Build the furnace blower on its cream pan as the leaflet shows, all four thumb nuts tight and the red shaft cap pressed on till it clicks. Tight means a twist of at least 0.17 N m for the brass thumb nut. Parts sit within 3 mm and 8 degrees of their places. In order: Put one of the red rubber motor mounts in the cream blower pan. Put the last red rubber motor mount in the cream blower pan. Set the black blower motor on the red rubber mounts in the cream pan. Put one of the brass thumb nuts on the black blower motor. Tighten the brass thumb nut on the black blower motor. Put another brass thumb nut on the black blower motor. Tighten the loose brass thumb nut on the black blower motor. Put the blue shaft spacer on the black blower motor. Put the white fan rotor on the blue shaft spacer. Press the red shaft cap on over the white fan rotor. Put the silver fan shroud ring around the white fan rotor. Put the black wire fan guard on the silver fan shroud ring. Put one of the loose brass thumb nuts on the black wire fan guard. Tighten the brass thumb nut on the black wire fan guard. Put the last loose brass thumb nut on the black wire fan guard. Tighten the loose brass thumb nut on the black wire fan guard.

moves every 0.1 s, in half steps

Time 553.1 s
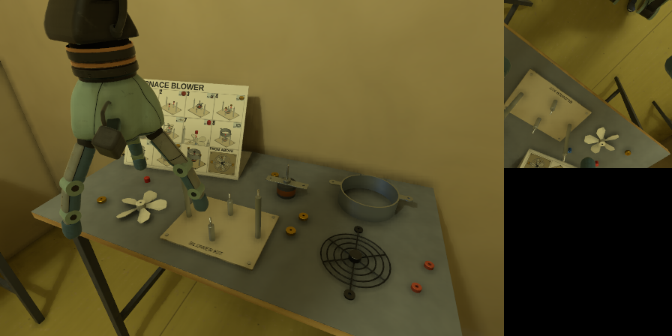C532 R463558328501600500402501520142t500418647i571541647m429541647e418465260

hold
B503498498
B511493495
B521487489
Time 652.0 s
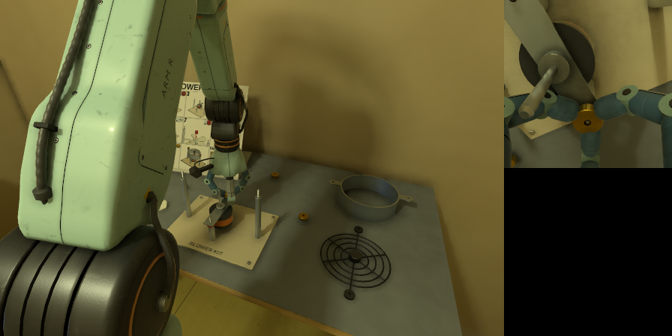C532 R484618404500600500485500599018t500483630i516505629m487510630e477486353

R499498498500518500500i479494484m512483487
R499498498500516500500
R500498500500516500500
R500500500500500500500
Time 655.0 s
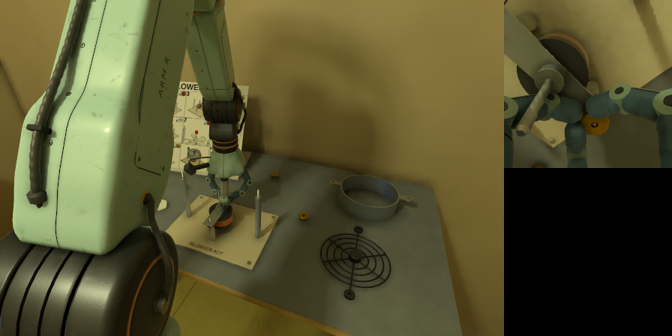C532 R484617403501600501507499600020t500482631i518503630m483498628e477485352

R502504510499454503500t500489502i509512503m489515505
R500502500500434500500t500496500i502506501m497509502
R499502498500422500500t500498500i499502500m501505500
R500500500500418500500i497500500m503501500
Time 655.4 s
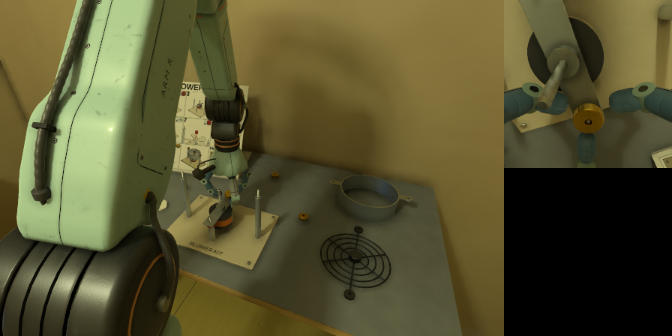C532 R484618404500600500462500593040t500473632i525514633m476513633e477486353

R501500502501416502500
R500498500501416502500t500501500i499499500
R501498497500418500500t500502500
R499498498500428500500
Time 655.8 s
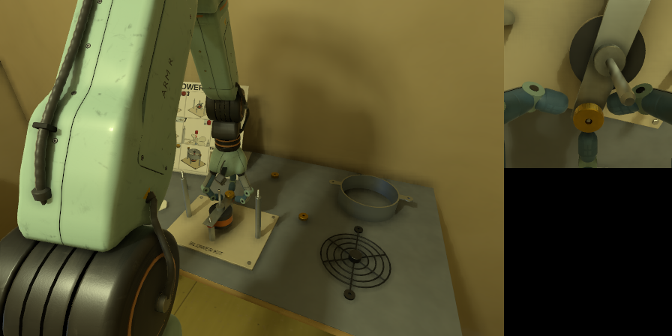C532 R485617404500600500415500553037t500473633i523513633m477513633e477486352

R500500500500442500500
R501500502500468500500
R500500500500490500500
hold
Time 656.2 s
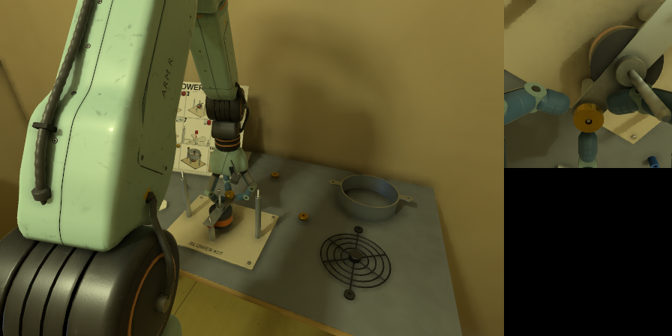C532 R485617404500600500404500528036t500474633i523513633m478513633e477486352

R500500500
Rt500505500i494497500m505497500
Rt500511500i489494500m510494500
Rt500511500
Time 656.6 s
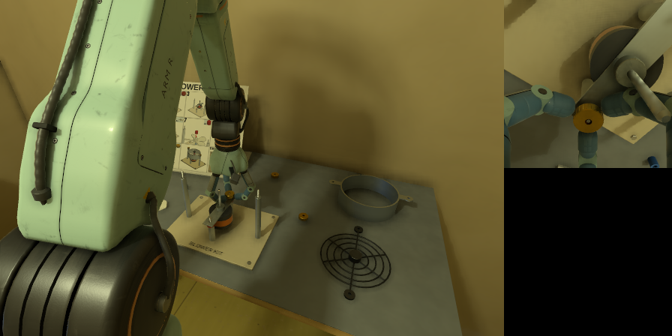C532 R485617404500600500404500528022t500481633i517509633m483510633e477486352

Rt500504498i494496496m507496496
R500502500t500508493i486492488m514492488
Rt500514488i480488480m521488480
R500498500500504500500i480489483m520489483
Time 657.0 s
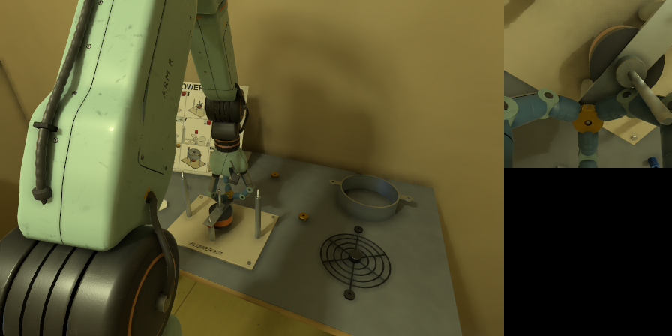C532 R484618404500600500404500528015t500484631i514507631m487508631e477486353

R500498500500522500500t500513491m519489485
R500498500500540500500i481490485m518489485
R500498500500548500500t500512491i480491485m517488486
R499498498500546500500i479493485m516486486
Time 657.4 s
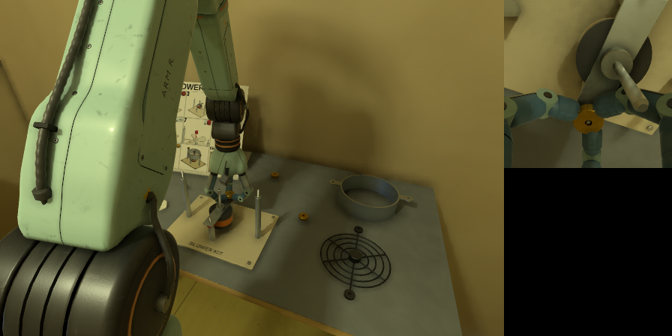C532 R484618404500600500416500554017t500483631i516504631m488512631e477486353

R500498500500536500500t500511493i481496488m513485488
R500498500500522500500t500509495i484499491m510485491
R502498499500516500500t500510493i482500489m511483488
R502498499500518500500t500511492i480499487m512482486
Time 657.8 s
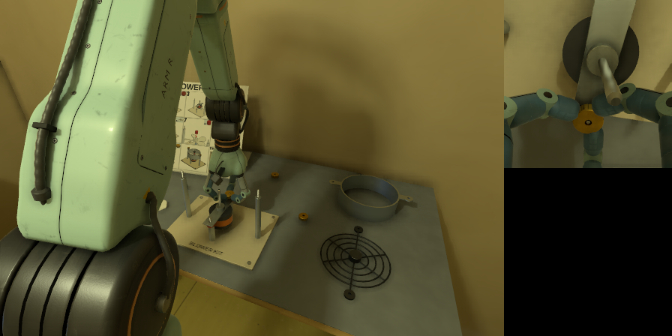C532 R484618404500600500427500568018t500484631i516503631m487512632e477486352

R500498500500518500500t500512492i479499487m513481485
R500498500500516500500i478500487
R500500500500500500500t500511493
hold
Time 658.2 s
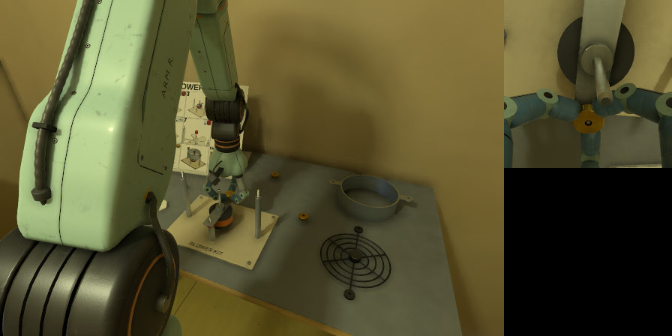C532 R484618404500600500430499571018t500484631i516504631m486511632e477486352

hold
Ri478501487m515482485
hold
hold
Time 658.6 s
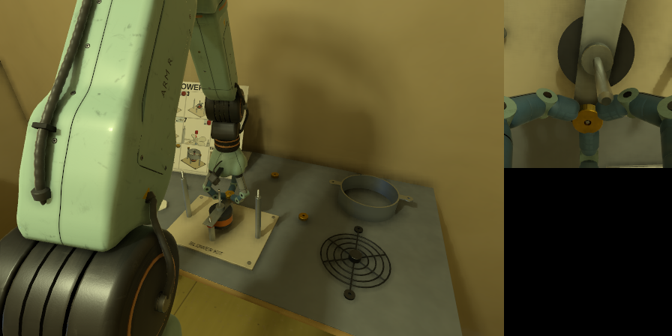C532 R484618404500600500430500571018t500483631i514508631m485509632e477486352

R502500499500512500500
R502500499500526500500
R502500499500526500500
hold
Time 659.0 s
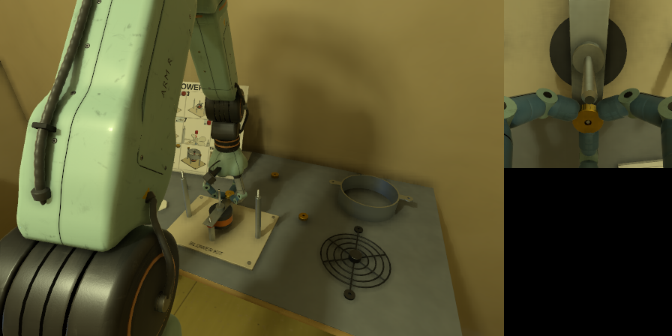C532 R484618404500600501440499580018t500483631i514509632m485509632e477486352

hold
Ri481494486m516484484
Rt500506497i490497495m508492494
Rt500499500i499500500m501500500
Rt500498500i501501500m498501500
Rt500496500i502503500m496501500
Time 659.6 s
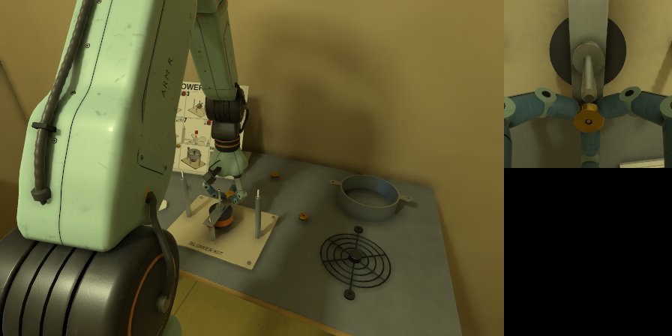C532 R484617404500600501440499580021t500482632i516509632m485512633e477486352

Rt500492500i506505500m493502500
R500500500500500500500i507505500m492502500
Rt500496501i505503500m495501500
Ri502501500m498500500
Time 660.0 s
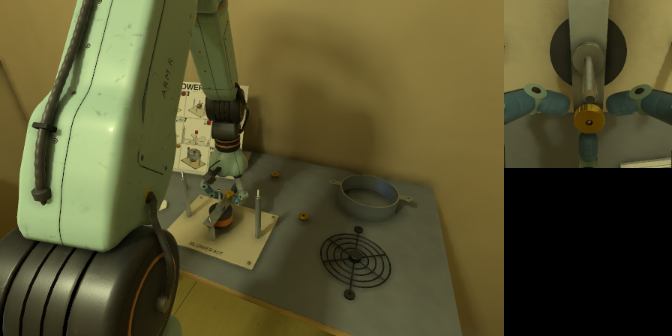C532 R485618404500600501440499580036t500474632i523514632m477513632e477486352

hold
Ri500499500
R500498500t500498500i501500500m499501500
R500478500
R500454500
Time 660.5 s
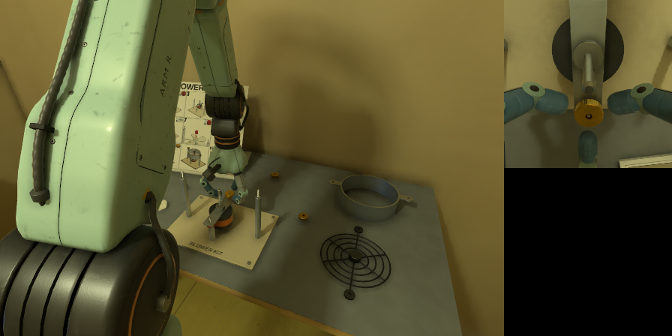C532 R485614404500600501440499580039t500473633i524513632m476514633e477485351

R506432500500502500500
R519422499498506501500
R550442496498516501500
R580472495500526500500
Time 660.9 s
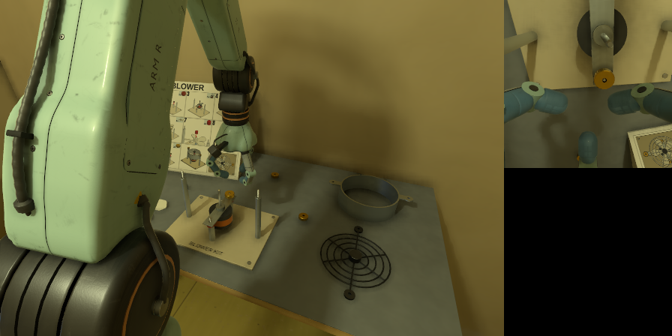C532 R492601403500600500448499585039t500472633i524514632m476514633e477479342

R596504492500530500500
R600524490499532498500
R599534493499532498500
R595538493499532498500
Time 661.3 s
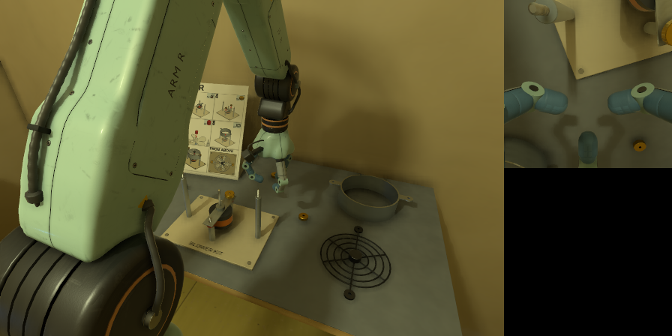C532 R514606402499600500469500595039t500472633i524514632m476514633e486482345

R590546492499530498500
R586556492499528498500
R569564493500522500500
R552570494502518499500
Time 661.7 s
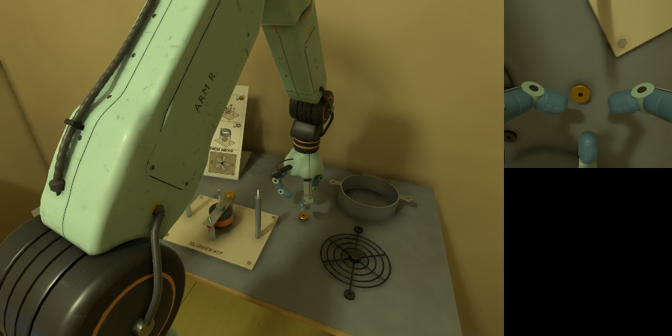C532 R531618400499600500488500599039t500472633i524514632m476514633e498491351

R531562496501510497500
R513550499501504497500
R504528500
hold
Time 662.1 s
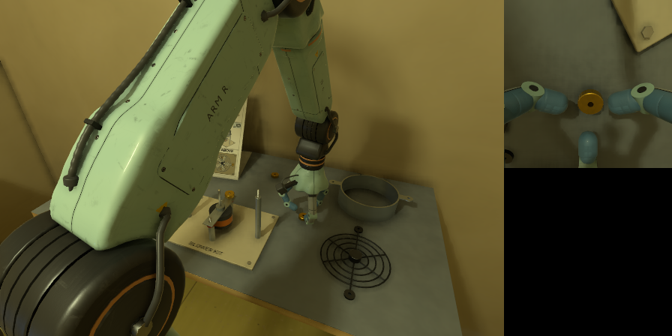C532 R534627400500600500491500600039t500472633i524514632m476514633e503498355

hold
hold
R498502501
R499506503
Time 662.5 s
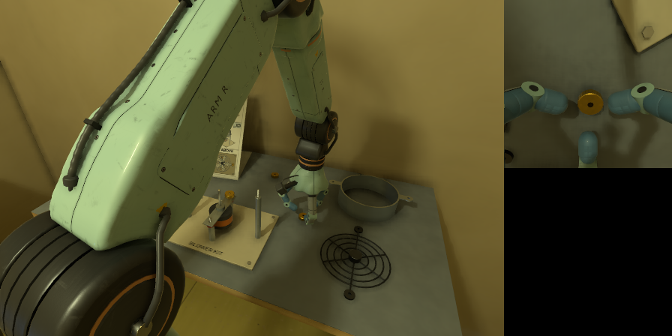C532 R534628400500600500491500600039t500472633i524514632m476514633e503498355

R499510503498502501500
R499510503
R499510503
R498510501
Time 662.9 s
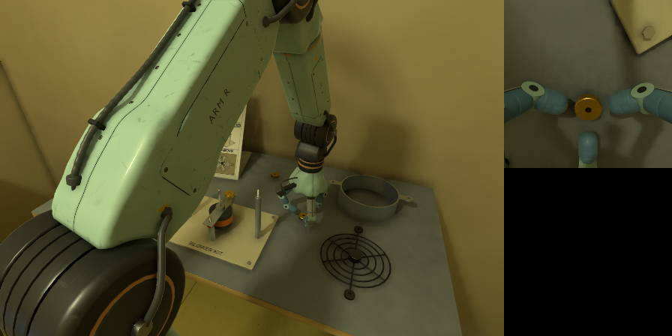C532 R534630400500600500492500600039t500472633i524514632m476514633e503500356

R500510500
R500510500
R500510500
R500510500
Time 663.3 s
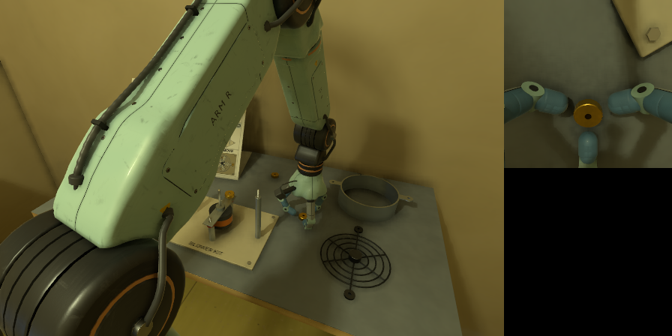C532 R533632400500600500492500600039t500472633i524514632m476514633e504501357

R500508500
R500506500
R500504500
R500504500
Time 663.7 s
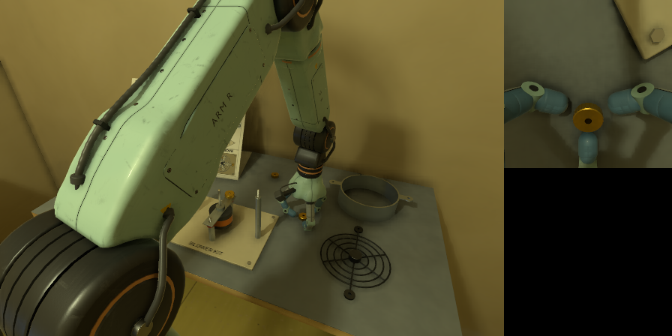C532 R533633400500600500492500600039t500472633i524514632m476514633e504502358

R500504500
R500504500
R500506500
R500500500
Rm500500501
hold
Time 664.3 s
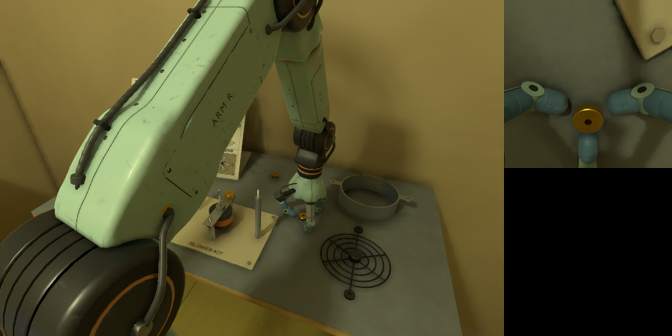C532 R534634400500600500492500600039t500472633i524514632m476514632e504502358

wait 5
R500500500
hold
hold
R500500500t500512500i490494500m510494500
Rt500502499i498499499m503499499
Rt500504498i495497497m506497497
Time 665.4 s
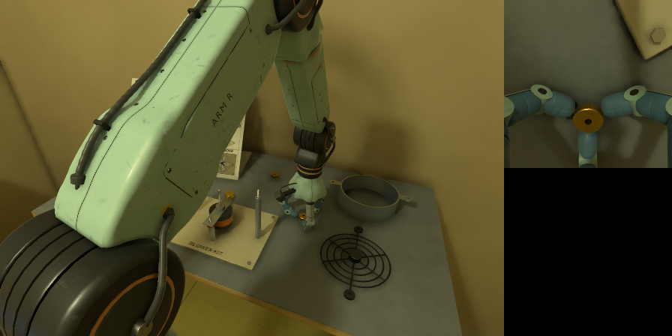C532 R533634400500600500492500600028t500478632i519511632m481511632e504502358

Rt500505497i492496495m508495495
Rt500507497i491495496
Rt500502502i499499503m502499503
Rt500498501i502501502m499501502
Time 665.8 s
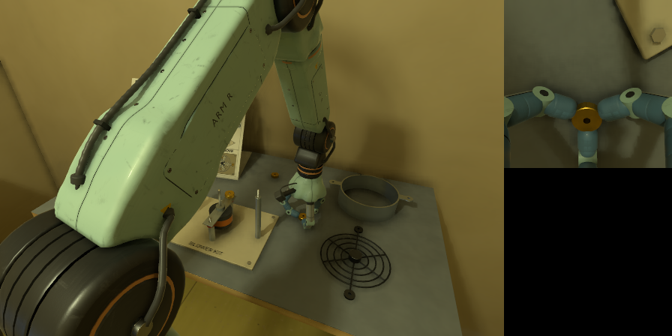C532 R534633400500600500492500600021t500480632i516509631m484509632e504502358

Rt500501499i498499498m503499498
Rt500504497i493496495m507496494
Rt500502499i496498498m504498498
Rt500504499i496498499m504497499
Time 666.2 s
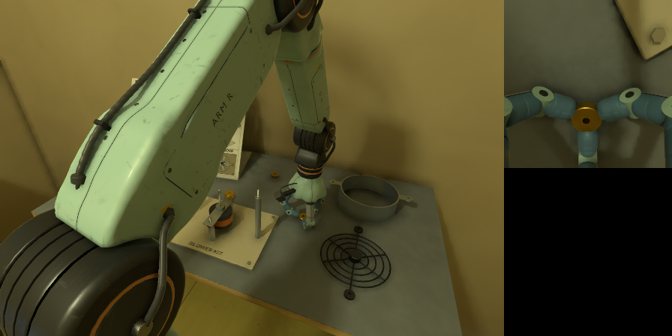C532 R533634400500600500492500600021t500480631i515509630m485508631e504502358

Ri496498499
Ri495497498m505497498
hold
Rm506497497
R500490500t500504498i495497497
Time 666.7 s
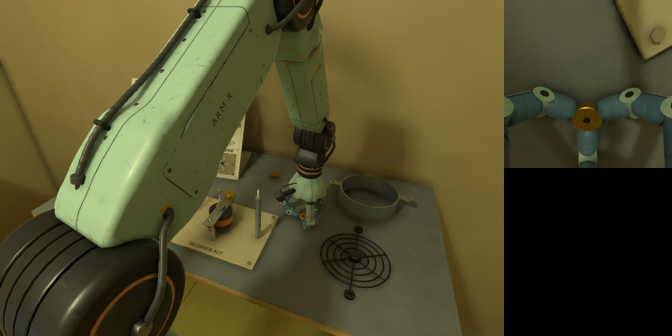C532 R533633400500600500492500600020t500481632i515509631m485508632e504502358

R500474500
R500452500i494497497
R500432500m506497496
R498416501
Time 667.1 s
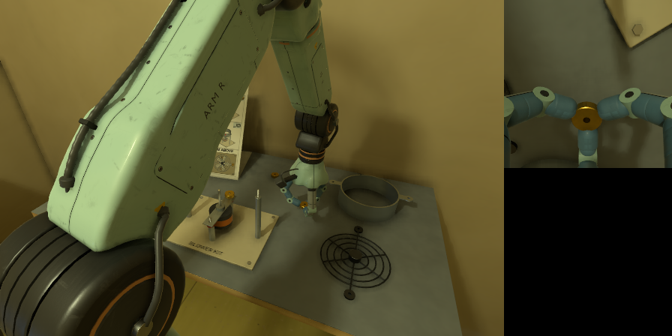C532 R533621401500600500492500600020t500481632i515509631m485508632e501496354

R495408498t500505497i494496496
R485404495m507496496
R468408490500498500500i493496496
R448420485
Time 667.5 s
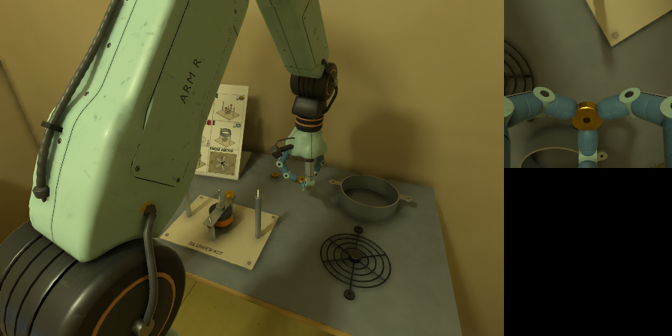C532 R528601399500600501492500600019t500481631i515509631m486508631e494484344

R431438479
R417454474498498501500
R410470471
R405484470498498501500
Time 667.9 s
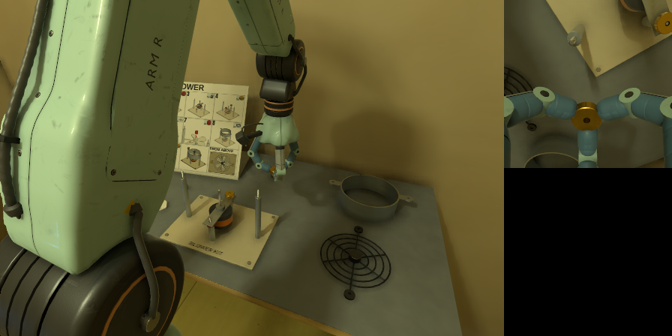C532 R510592393501600500491500600019t500481631i515509631m486508631e483475333

R403494469
R405504470500498500500
R407514470500496500500
R410528471
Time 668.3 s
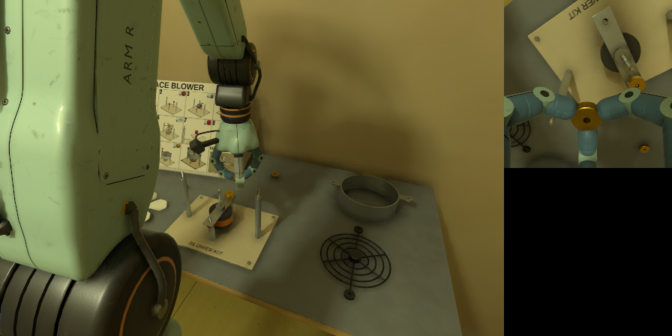C532 R489594386502600500489500599019t500481631i515509631m485508631e475470326

R415544473499498503500
R430558477
R452570483
R473566492
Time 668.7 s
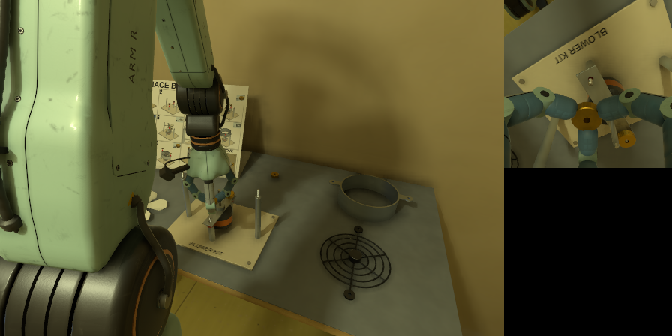C532 R476607381501600500488500599019t500481631i515509631m485508631e472472331

R487552495
R495534498
hold
hold
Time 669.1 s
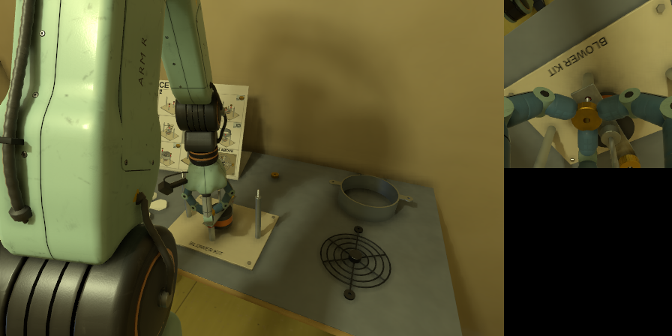C532 R475613381500600500488500599019t500481631i515509631m485508631e472475338

hold
R500502500500498500500
R501504502
R501506502501498502500
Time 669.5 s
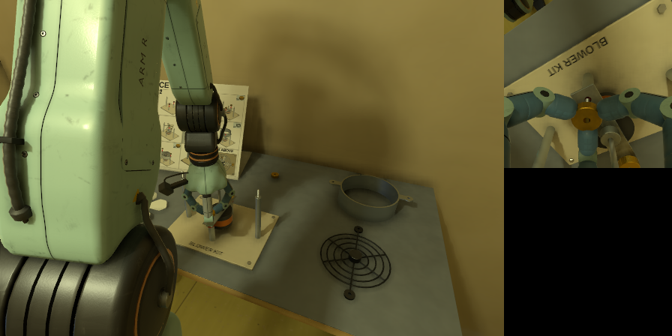C532 R475614381500600500487500599019t500481631i515509631m485508631e472476338

R501508502
R500508500
R500506500
R499506498
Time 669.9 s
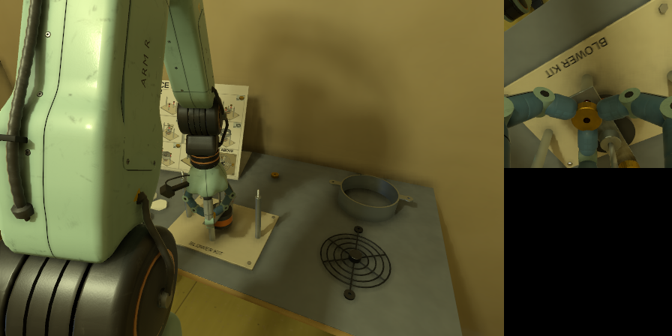C532 R475615381500600500486500599019t500481631i515509631m485508631e473477340

R500506500
R500506500
R500506500
R500506500
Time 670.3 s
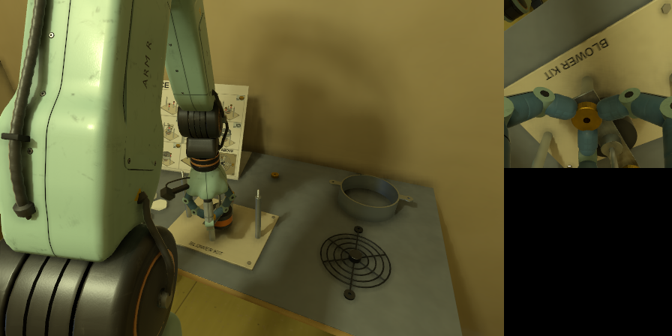C532 R475617381500600500486500599019t500481631i515509631m486508631e473477341

R500504500
R500502500
R500504500
R500506500
R500500500
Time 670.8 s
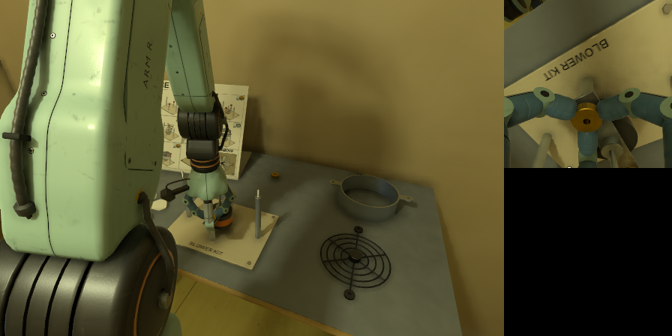C532 R475617381500600500486500599019t500481631i515509631m486508631e473478342

hold
hold
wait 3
R500500500500524500500
R500500500500550500500
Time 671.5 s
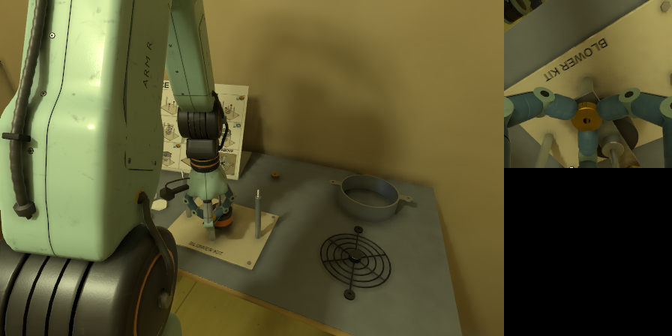C532 R475617381500600500494500600019t500481631i515508631m486508631e473477341

R502500499499570498500
R502500499499582498500
R500500500500586500500
R502500499500586500500
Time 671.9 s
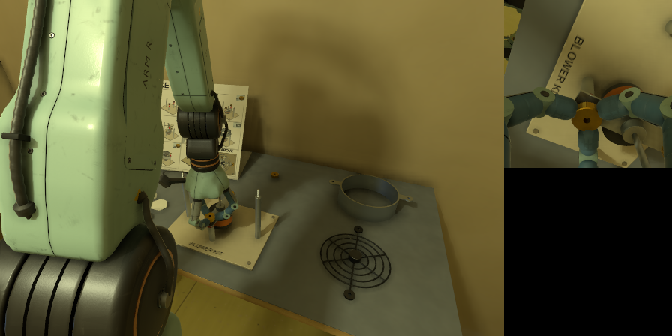C532 R475617381500600500550500587019t500481631i515508631m486509631e473477341

R502500499500572500500
R500502500500558500500
R500500500500534500500
hold
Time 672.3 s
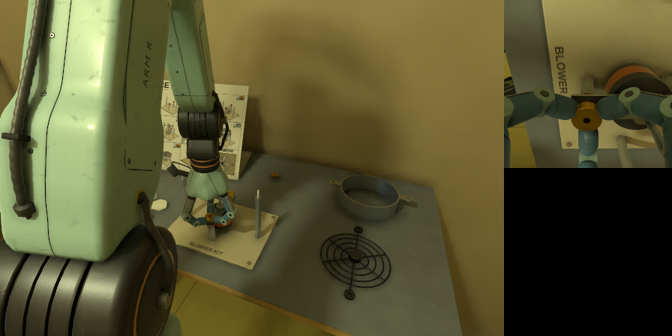C532 R475617381500600500581500558019t500481631i515508631m486508631e473477341

hold
Rt500504498i494497497m505497497
Rt500501499i498499499m502499499
Rt500499500i501500500m499500500
R500500500500494500500t500497500i503502500m497502500
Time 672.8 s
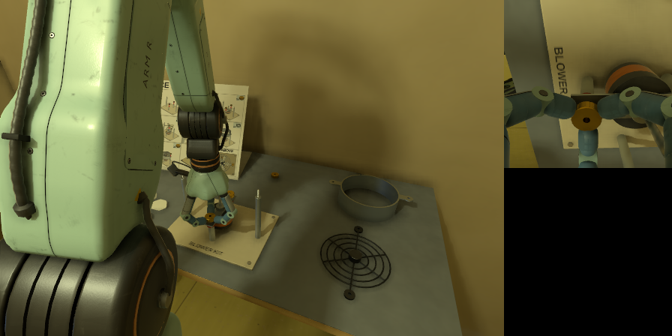C532 R475617381500600500581500558022t500480632i516509632m485509632e473477341

R500498500500470500500t500495500i504503500m496502500
R500496500500442500500m497502500
R500494500500418500500t500498500i503502500m496502500
R500492500500402500500i502501501
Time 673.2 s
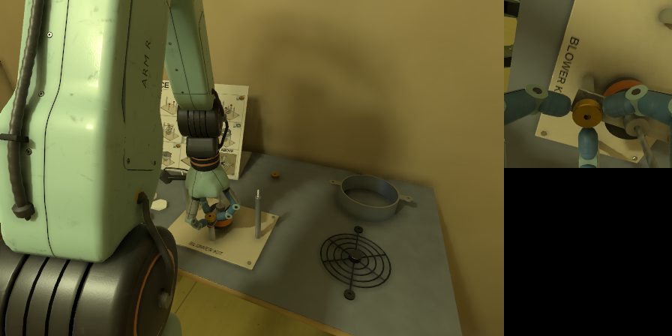C532 R475616381500600500544500590031t500475631i520511632m481511632e473477340

R498490501500396500500t500500501m497501501
R498490501501396502500i501501501m498501501
R500492500501410502500
R500494500500428500500
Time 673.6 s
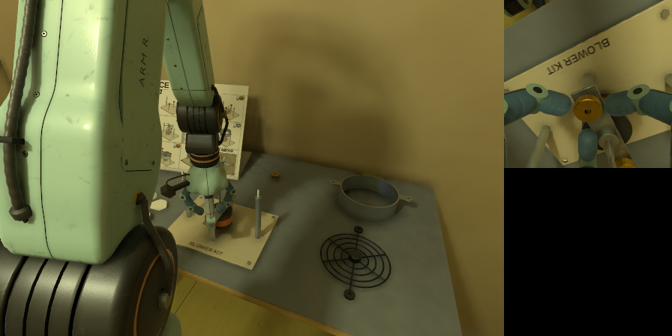C532 R475614381500600501475499597033t500475632i521512632m478512633e473476339

R500496500500458500500
hold
hold
hold
Rt500505500i496498500m504498500
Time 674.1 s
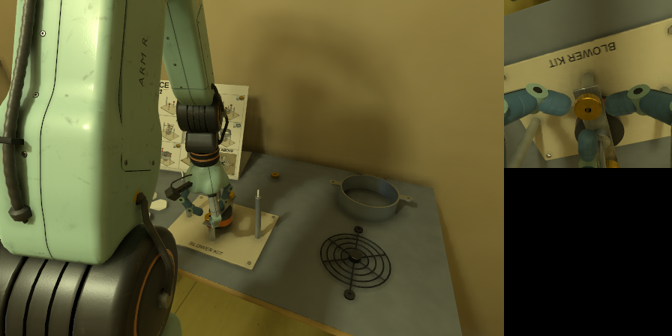C532 R475613381500600500463499593033t500475632i521512632m478512633e473476338

hold
Rt500505500i496497500m504498500
Rt500503500i496497500m504498500
Rt500503500i497498500
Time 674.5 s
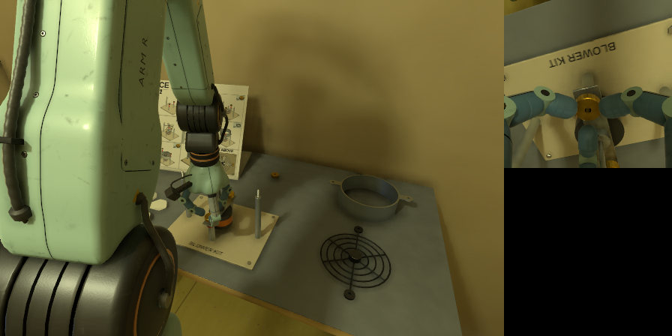C532 R475613381500600500463499593022t500481633i516509633m483510633e473476338

Rt500502498i494497497m506497497
Rt500501500i499500500m502499500
Rt500503498i495497497m505497497
Rt500498501i501501501m499500501
Rt500500501i502501501
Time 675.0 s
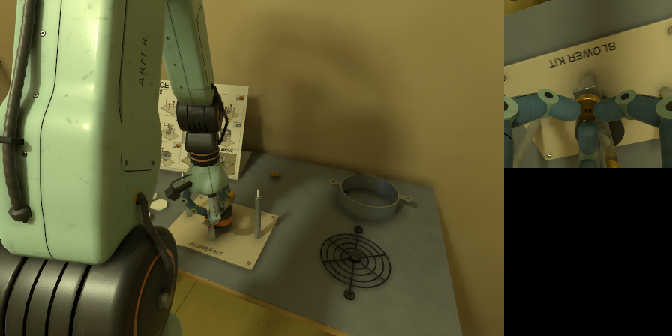C532 R475613381500600500463499593013t500484631i512507631m488507631e473476338

hold
hold
R500508500500522500500m499501501
R500512500499548498500
